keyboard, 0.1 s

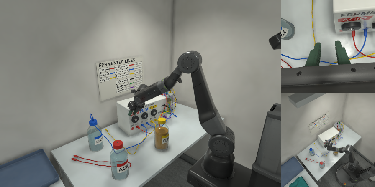R -75 541 1093, -36 86 36, 79 8 61, 30. Base. Camera 1537, -1 33 94, 100 3 0

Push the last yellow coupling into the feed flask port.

> a19 f5 w3 i1 e1
